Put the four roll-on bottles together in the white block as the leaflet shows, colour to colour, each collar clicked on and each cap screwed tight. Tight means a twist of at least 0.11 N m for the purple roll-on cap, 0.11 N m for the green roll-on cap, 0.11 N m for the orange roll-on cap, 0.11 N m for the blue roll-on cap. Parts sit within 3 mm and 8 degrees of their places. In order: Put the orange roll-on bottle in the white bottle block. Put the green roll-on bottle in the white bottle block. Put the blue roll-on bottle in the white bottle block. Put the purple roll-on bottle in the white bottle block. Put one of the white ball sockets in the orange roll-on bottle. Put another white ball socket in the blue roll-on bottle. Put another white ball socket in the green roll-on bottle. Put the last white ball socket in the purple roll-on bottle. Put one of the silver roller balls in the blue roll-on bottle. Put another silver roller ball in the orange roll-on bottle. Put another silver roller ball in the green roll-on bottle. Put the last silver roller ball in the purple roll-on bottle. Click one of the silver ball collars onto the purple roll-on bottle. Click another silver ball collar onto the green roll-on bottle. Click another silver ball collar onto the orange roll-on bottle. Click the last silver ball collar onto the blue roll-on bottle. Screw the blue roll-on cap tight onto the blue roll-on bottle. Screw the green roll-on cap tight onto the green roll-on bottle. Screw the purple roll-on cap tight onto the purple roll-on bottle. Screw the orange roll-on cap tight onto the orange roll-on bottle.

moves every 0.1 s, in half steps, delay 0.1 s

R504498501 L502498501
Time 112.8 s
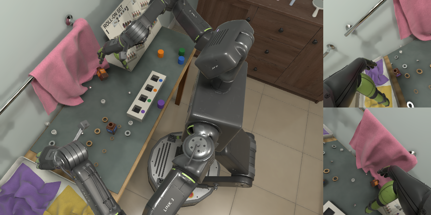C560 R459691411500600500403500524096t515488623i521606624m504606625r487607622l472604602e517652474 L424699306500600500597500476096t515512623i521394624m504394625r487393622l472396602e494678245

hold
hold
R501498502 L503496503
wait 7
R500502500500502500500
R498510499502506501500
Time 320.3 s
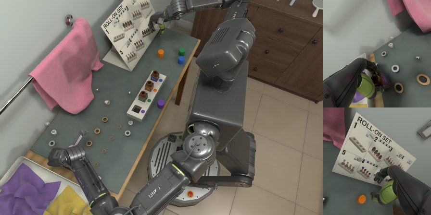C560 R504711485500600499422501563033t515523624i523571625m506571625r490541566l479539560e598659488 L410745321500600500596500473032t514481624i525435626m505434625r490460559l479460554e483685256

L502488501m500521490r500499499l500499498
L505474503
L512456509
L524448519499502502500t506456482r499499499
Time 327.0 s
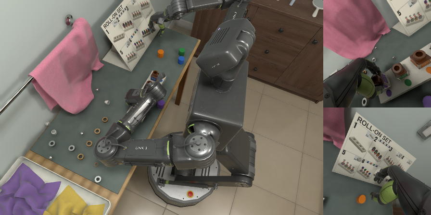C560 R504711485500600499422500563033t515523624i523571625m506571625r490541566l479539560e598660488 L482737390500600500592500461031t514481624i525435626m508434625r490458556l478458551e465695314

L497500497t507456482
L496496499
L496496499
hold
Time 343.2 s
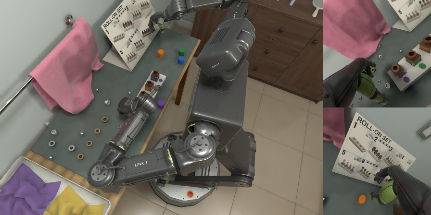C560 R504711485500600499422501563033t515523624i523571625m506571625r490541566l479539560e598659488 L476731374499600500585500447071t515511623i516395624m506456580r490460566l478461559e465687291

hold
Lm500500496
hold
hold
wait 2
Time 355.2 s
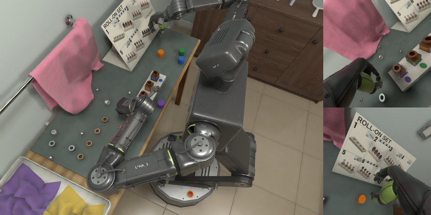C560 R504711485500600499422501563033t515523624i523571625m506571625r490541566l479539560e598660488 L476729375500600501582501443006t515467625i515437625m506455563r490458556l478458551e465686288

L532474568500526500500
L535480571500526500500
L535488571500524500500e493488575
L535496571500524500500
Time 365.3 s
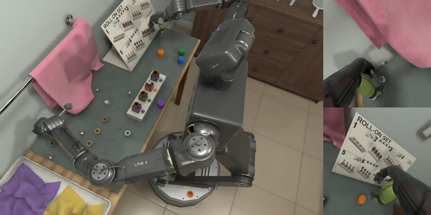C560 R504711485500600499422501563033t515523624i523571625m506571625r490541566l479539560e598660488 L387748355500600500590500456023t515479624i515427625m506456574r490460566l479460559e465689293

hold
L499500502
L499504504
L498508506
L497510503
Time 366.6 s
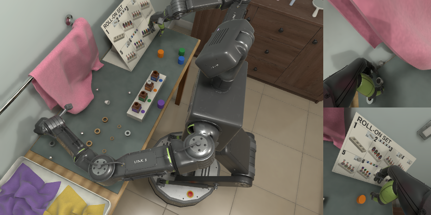C560 R504711485500600499422501563033t515523624i523571625m506571625r490541566l479539560e598660488 L386753357500600500590500456023t515479624i515427625m506456574r490460566l479460559e465691296

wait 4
L501496496
hold
hold
hold
Lt500496500i500505500
L501498496
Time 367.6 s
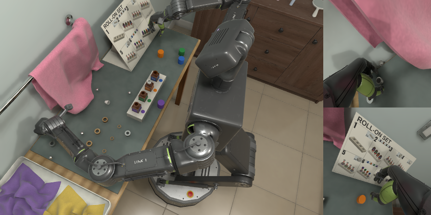C560 R504711485500600499422501563033t515523624i523571625m506571625r490541566l479539560e598660488 L386753356500600500590500456023t515479624i515427625m506456574r490460566l479460559e465691296

Lt500496500i500505500
Lt500497500i500506500
Lt500497500i500505500
Lt500497500i500506500
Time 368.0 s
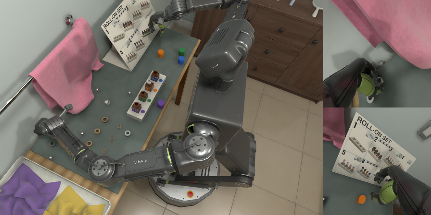C560 R504711485500600499422501563033t515523624i523571625m506571625r490541566l479539560e598660488 L386753356500600500590500456016t515475624i515432626m506456574r490460566l479460559e465691296

Lt500497500i500506500
Lt500496500i500506500
Lt500496500i501506500
Lt500498500i500504499
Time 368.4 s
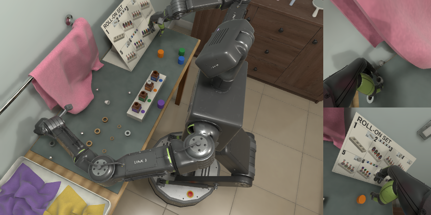C560 R504711485500600499422501563033t515523624i523571625m506571625r490541566l479539560e598660488 L386753356500600500590500456010t515473624i515439626m506456574r490460566l479460559e465691296

Lt500494498i501507497m500500498r500500498l500500499
Lt501490497i502510496m500500497r500500497l500500497
Ll501500497
Lt502488497i502510497m500500497r500500497
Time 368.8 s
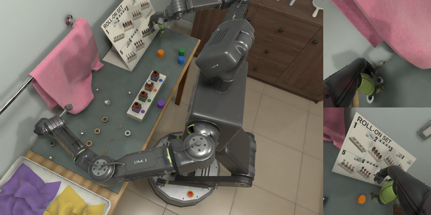C560 R504711485500600499422501563033t515523624i523571625m506571625r490541566l479539560e598660488 L386753356500600500590500456009t515472624i516441625m506456573r490460565l478460558e465691296

L502496499m500500497r500500497l501499498
L505486497m500500497l500500498
L508472494t502489498i501510497m500500497r500500497l500500498
L521456491500502500500m500500497l500500498
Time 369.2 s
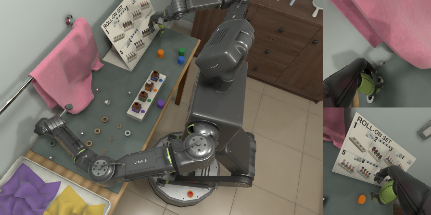C560 R504711485500600499422501563033t515523624i523571625m506571625r490541566l479539560e598660488 L386752356500600500590500456008t515471624i516441625m507456569r490460561l479460555e465690295

L537446491500504500500t502490498m500500497r500499497l500499498
L563454488500506500500
L584468487500510500500m500500497r500499498l500499498
L598474488501510498500e524484430
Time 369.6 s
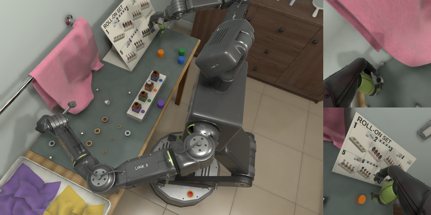C560 R504711485500600499422501563033t515523624i523571625m506571625r490541566l479539560e598660488 L394742355499600500589500454008t515471624i516441626m507456566r490459558l479459553e466686286

L602476496501510498500
L600476514501512498500m500499499r500499499l500499499
L593478532501514498500
L585480553501514498500
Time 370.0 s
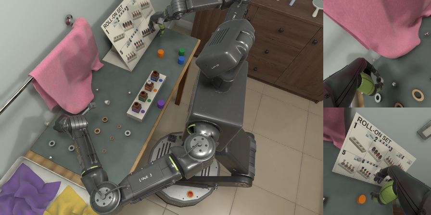C560 R504711485500600499422500563033t515523624i523571625m506571625r490541566l479539560e598660488 L415737354499600500585501447008t515471624i516441626m507456563r490459557l478459551e471684273

L577480563499514498500r499499499e485492527
L573482569499514498500
L569482570500512500500
L567482569500512500500
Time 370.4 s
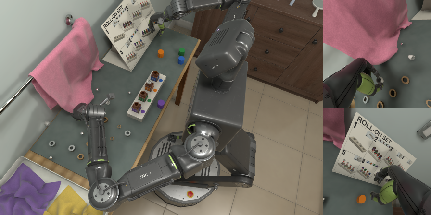C560 R504711485500600499422501563033t515523624i523571625m506571625r490541566l479539560e598660488 L432733367500600500579500439009t515471624i516441626m507455563r490458556l478458551e469683277

L567482569501512498500
L569482570501514498500e481494557
L571482570500514500500
L568480571500512500500
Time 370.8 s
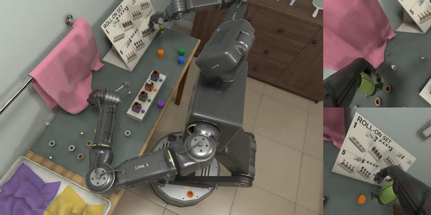C560 R504711485500600499422501563033t515523624i523571625m506571625r490541566l479539560e598661488 L447730383500600500573500431009t515471624i516441626m507455563r489458556l478458551e465683289

L570478572502512501500
L571480570502512501500e492490577
L574482567500514500500
L573484569500516500500
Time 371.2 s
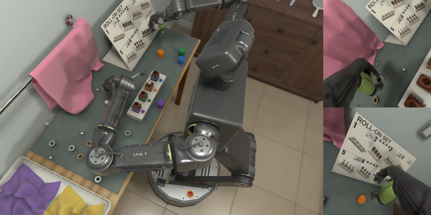C560 R504711485500600499422501563033t515523624i523571625m506571625r490541566l479539560e598660488 L462726399500600500566500425009t515471624i516441626m507455563r489458556l478458551e462682305

L573488571501516498500
L572492574502516501500
L572500574502518501500e515496585
L572506573500520500500
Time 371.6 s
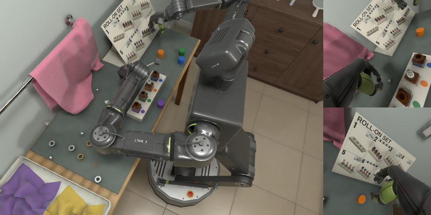C560 R504711485500600499422501563033t515523624i523571625m506571625r490541566l479539560e598660488 L477723415500600500557500418009t515471624i516441626m507455563r489458556l478458551e463681323

L571506570500520500500
L573506571502520501500
L569506568502518501500
L564514548502516501500
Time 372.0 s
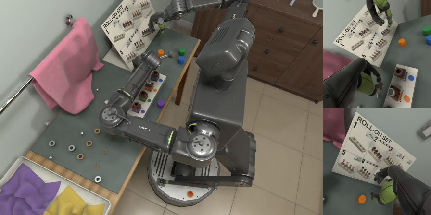C560 R504711485500600499422501563033t515523624i523571625m506571625r490541566l479539560e598660488 L493725432500600500544500410009t515471624i516441625m507455563r489458556l478458551e468681340

L556524523502512501500
L534526505
L513520499501502498500e504506507
L502510499
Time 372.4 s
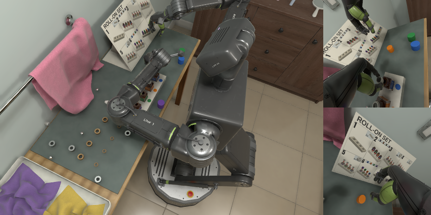C560 R504711485500600499422501563033t515523624i523571625m506571625r490541566l479539560e598660488 L504730439500600500536500407009t515471624i516441625m507455563r489458556l478458551e473684349

L501502498
Lt502489497i501509497r500499500
hold
hold
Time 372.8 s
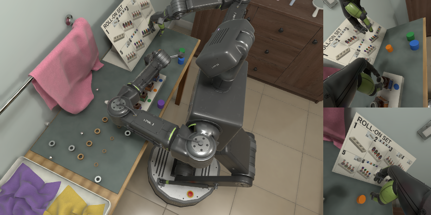C560 R504711485500600499422501563033t515523624i523571625m506571625r490541566l479539560e598661488 L504731439500600500535500407009t515471624i516441625m507455563r490458556l478458551e473684349

hold
L501498498
L500500500
hold
L501502498
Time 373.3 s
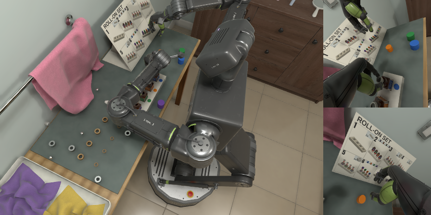C560 R504711485500600499422501563033t515523624i523571625m506571625r490541566l479539560e598661488 L504732439501600500536500407008t516471624i516440626m507455563r490457556l478458551e473684349

L501504498
L501506498
L501504498
L501504496
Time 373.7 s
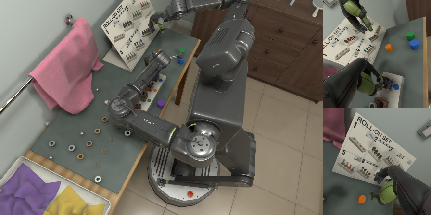C560 R504711485500600499422501563033t515523624i523571625m506571625r490541566l479539560e598661488 L504733439500600500536500407008t516471624i516440626m507455563r490457556l478458551e473685349

L501504496
L501504498
L501504498
L502504499
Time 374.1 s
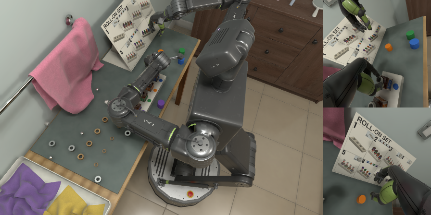C560 R504711485500600499422501563033t515523624i523571625m506571625r490541566l479539560e598661488 L504734439500600500536500407008t516471624i516440626m507455563r490457556l478458551e473686349

L501502498
L501500498
hold
hold
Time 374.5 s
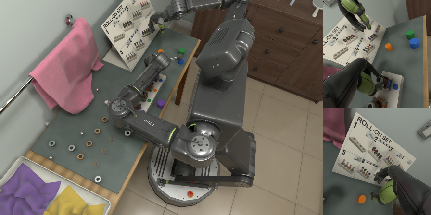C560 R504711485500600499422500563033t515523624i523571625m506571625r490541566l479539560e598661488 L504735439500600500535500407008t516471624i516441625m507455563r490457556l478458551e473686349

Lt501495499i501505499
Lt500499500i500500501
Lt500502500i500498500
Lt500504500i499496500
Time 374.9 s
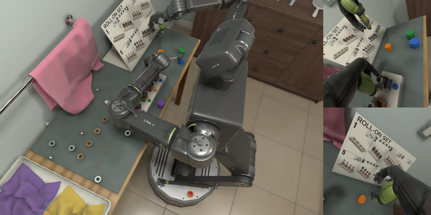C560 R504711485500600499422501563033t515523624i523571625m506571625r490541566l479539560e598661488 L504735439500600500536500407010t516472625i516440626m507455563r490457556l478458551e473686349

Lt500510500i499487499m500500502r500501502l500501501
Lt500511500i500485499m500499504r500500504l501503503
Lt500506500i500490499m500501504r500501505l500502504
Lt499500500i500497500m500502508r500501503l501502506
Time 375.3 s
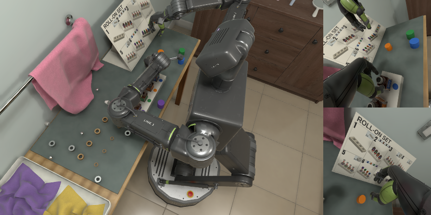C560 R504711485500600499422501563033t515523624i523571625m506571625r490541566l479539560e598661488 L504735439500600500536500407026t516482625i515427625m507455566r490458559l478460553e473686349

Lm499502507r500503504
Lr500502503l501500504
Lt500499500i500501500m500500503r500501504l500500502
Lt500499500l500500502
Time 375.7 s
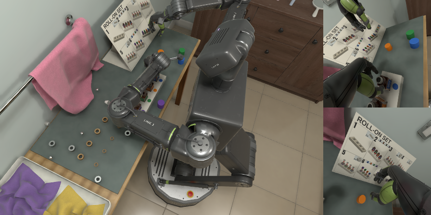C560 R504711485500600499422501563033t515523624i523571625m506571625r490541566l479539560e598661488 L504735439501600500535500407024t515480625i515426625m506457573r490460563l479461558e473686349

L501494496
L499486496r500500501
L499478496
L501472498
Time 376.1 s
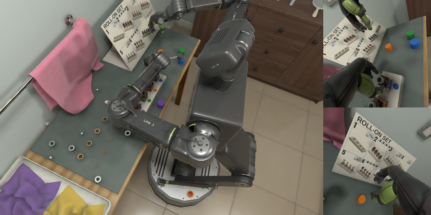C560 R504711485500600499422501563033t515523624i523571625m506571625r490541566l479539560e598661488 L504733439500600500536500407023t515480625i515426625m507457574r490460566l479461560e473686349

L501472498
L501476498
L501486496
hold
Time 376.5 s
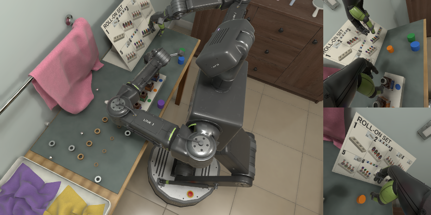C560 R504711485500600499422501563033t515523624i523571625m506571625r490541566l479539560e598661488 L504728439500600500536500407023t515480625i515426625m507457574r490460566l479461560e473683349

L501496498
hold
hold
L495496495501502504500
L488496491500506506500
